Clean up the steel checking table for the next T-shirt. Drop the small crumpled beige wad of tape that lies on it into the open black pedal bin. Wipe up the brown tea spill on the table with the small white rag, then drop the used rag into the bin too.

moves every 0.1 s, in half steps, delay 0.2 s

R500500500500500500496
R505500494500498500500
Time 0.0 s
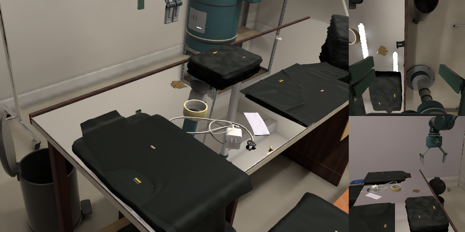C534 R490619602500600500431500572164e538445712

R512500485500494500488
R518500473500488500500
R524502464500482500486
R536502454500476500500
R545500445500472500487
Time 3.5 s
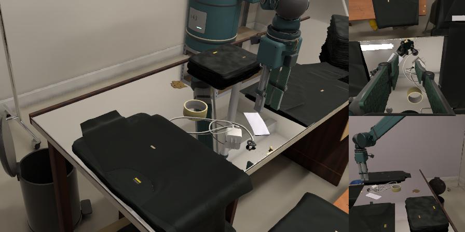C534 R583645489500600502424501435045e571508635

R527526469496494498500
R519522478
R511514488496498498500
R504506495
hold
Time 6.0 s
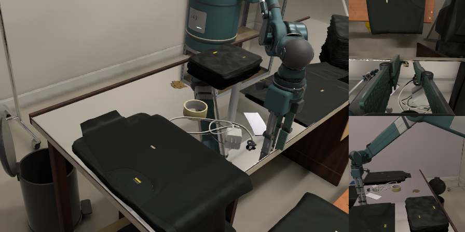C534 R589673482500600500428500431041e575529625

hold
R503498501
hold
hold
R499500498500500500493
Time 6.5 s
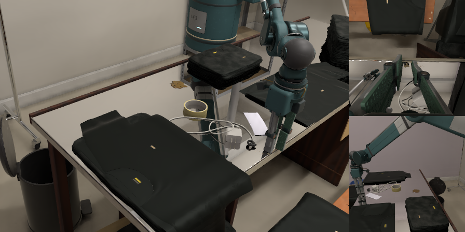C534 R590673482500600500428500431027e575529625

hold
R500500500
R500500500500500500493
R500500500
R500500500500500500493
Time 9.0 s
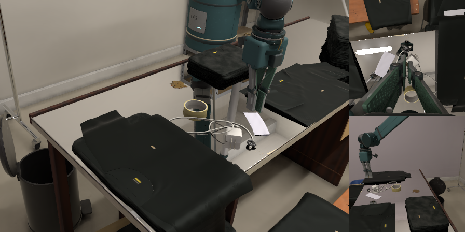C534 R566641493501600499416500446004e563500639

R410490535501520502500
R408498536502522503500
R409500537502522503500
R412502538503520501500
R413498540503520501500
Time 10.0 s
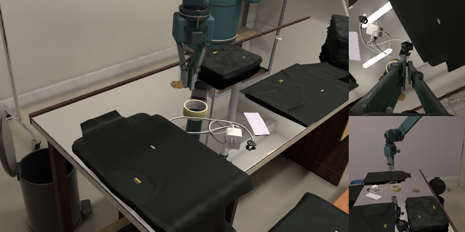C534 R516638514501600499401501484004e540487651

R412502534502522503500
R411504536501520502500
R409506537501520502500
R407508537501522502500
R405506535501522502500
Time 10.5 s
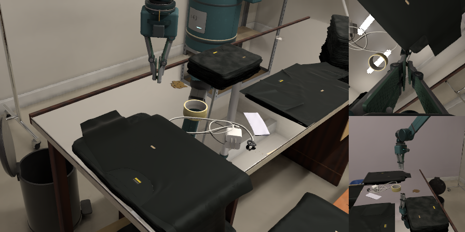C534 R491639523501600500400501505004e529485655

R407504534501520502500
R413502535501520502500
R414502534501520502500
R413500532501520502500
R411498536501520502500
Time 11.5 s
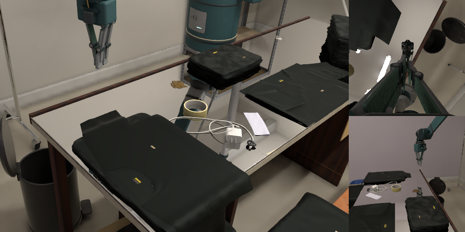C534 R441640544501600500410501543004e506486664

R408514531501516502500
R408520529499518503500
R414530527499516503500
R419540526499514503500
R418546525502514503500
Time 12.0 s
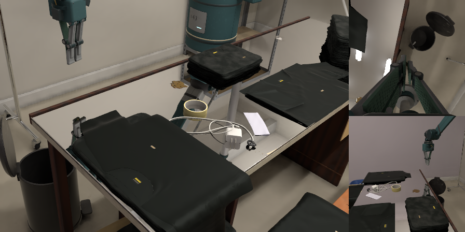C534 R416645553501600500417501556004e494492666

R419546526501512502500
R425554525499512503500
R432562524499512503500
R440572522499510503500
R446580517501510502500
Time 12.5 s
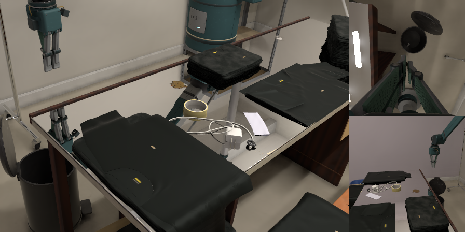C534 R395659560501600500425501566004e481504665

R462588509501508502500
R477594501
R485594496499502503500
R489594495
R491592497500502500500
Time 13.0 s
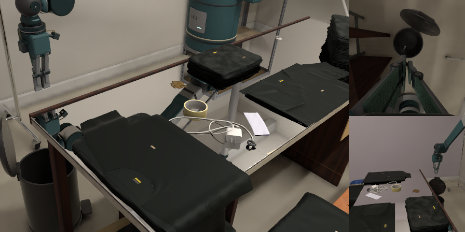C534 R385684562500600500429500571004e471522660

R492590498500502500500
R490590500500502500500
R492590498
R493594497
R495592493
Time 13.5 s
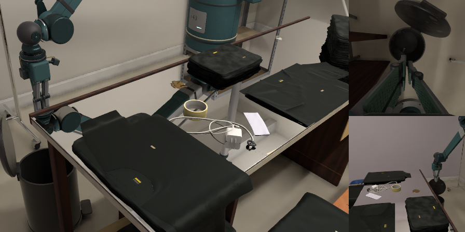C534 R382710561500600500430500572004e466542655

R495580493498502501500
R498566497
R500548500
R501534502
R501516502
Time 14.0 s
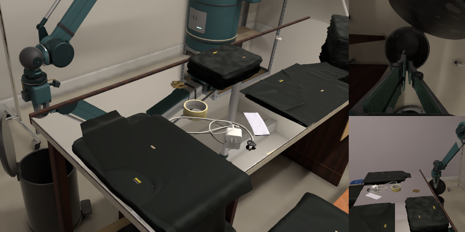C534 R381731560500600500431500572004e463560653

hold
hold
R500500500500500500514
R500500500500500500512
hold
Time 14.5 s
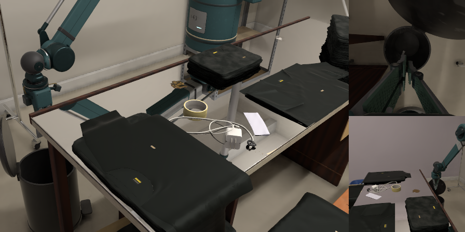C534 R382733560500600500431500572004e463562652

hold
hold
hold
R500500500500500500518
hold
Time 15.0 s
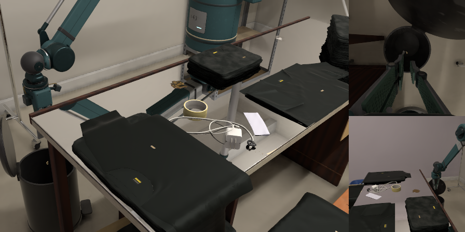C534 R382733560500600500431500572018e463562652

hold
hold
hold
hold
R500500500500500500519
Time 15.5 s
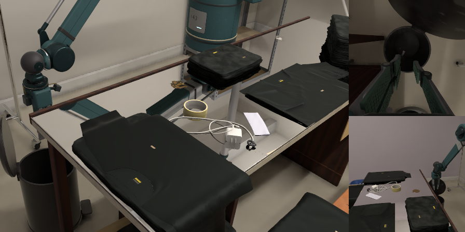C534 R382733560500600500431500572036e463562652

hold
hold
hold
R500500500500500500515
hold
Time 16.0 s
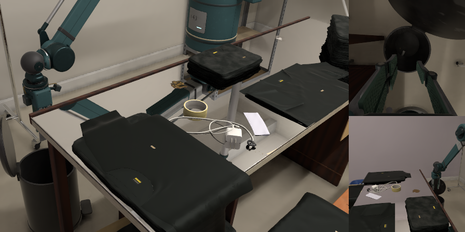C534 R382733560500600500431500572055e463562652

hold
hold
hold
hold
R500486500
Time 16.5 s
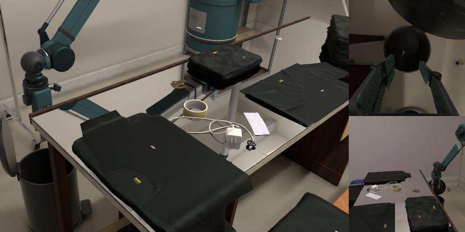C534 R382733560500600500431500572070e463562652

R500470500
R500452500
R499440498
R500424500
R499414503
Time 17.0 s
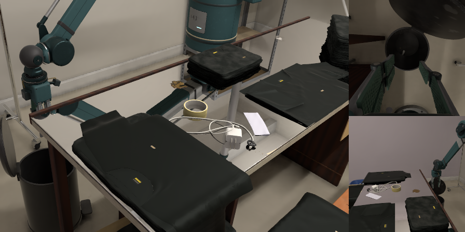C534 R381723560500600500431500572070e464553653

R502408503
R504408502502502499500
R508406502
R508404502500502500500
R508406502500502500500
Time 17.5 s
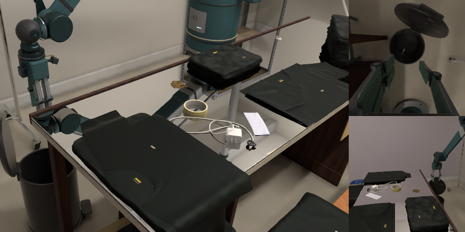C534 R382698561500600500432500573070e468533657

R509410503500502500500
R519410499500504500500
R528410495500504500500
R541416486500506500500
R554422480500506500500
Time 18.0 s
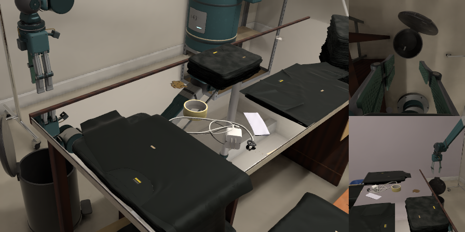C534 R387672561500600500434500575070e475514663

R566432479500506500500
R571440483502506499500
R576446484502508499500
R578454483499508498500
R583462480499508498500
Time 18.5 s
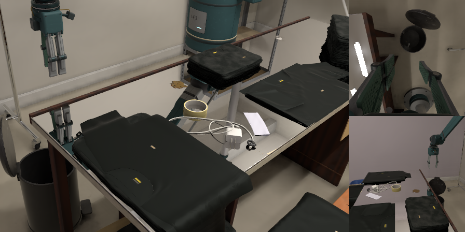C534 R405653556499600500439499579070e487498665

R587470475501508497500
R590478475501508497500
R590486480502508499500
R593494480502508499500
R595500479501510497500
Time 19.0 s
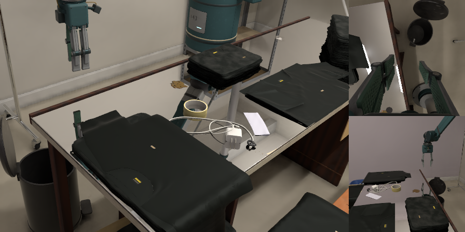C534 R429645550499600500446500584070e501488665

R593498480501510497500
R595494479501510497497
R593494480501510497500
R590498483501508497500
R590502480501508497500
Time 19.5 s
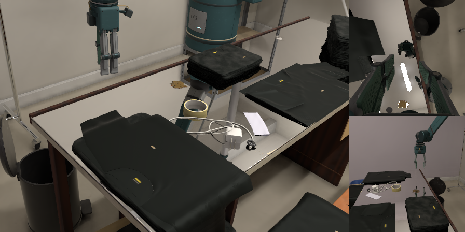C534 R455644545499600500454499589070e513483663

R591502477501510497500
R594498477499510498500
R595496479499510498497
R596496481501508497500
R596498478501508497500
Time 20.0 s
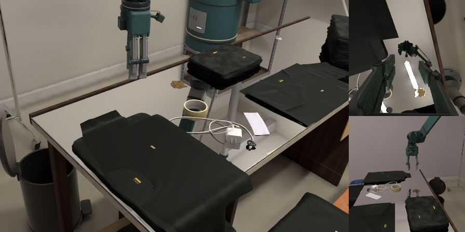C534 R481644539499600500463500593064e525480661

R595500479501510497500
R593500480501508497500
R593502480499508498500
R594500482499508498497
R591500481501508497500
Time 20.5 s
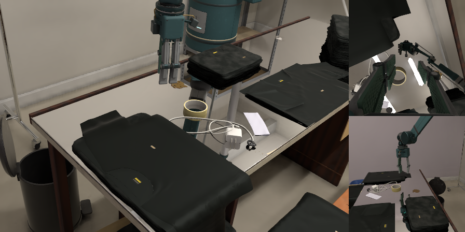C534 R508644533499600500471499596064e537479659

R593500480499508496500
R592500479498508497500
R592498479499506498500
R594498477499506498500
R594498477499506498500
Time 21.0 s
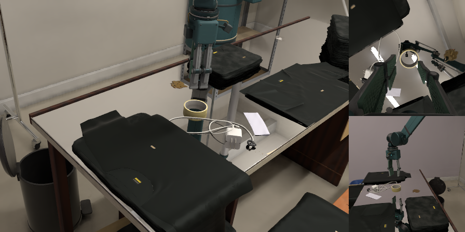C534 R533644527499600500478500598061e549480656

R591500481501506497500
R592508483501504497500
R590516480499504498500
R586526478499504498500
R580540479499504498500
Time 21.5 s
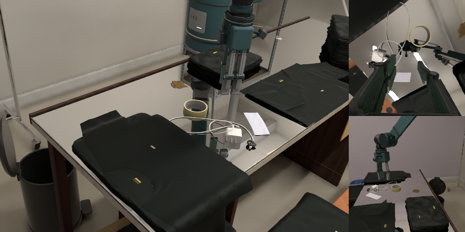C534 R559645522499600501483499599061e560483652

R578548483
R569542487498502497500
R558532492
R543522495501502497500
R531518496
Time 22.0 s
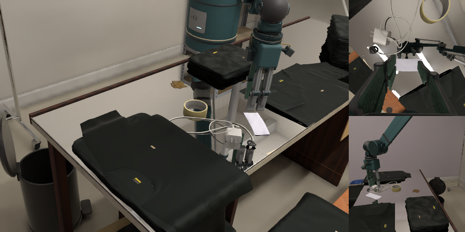C534 R579656518499600500486500599061e570491646

R515508497
R504502499499500498500
R500500500
hold
hold
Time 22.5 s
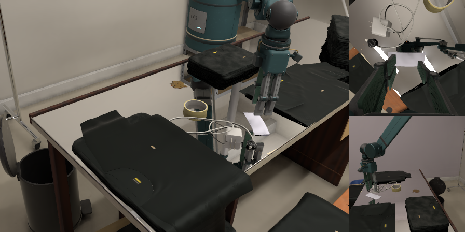C534 R583658517500600500486500599061e572493645

R500504500
R500510500
R500518500
R500522500
R502528499
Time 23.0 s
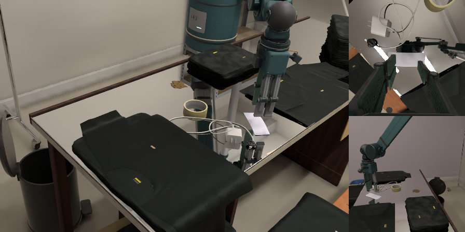C534 R583661517500600500486500599061e572494644

R503530501
R501532502
R501530502
R501528502
R503522501
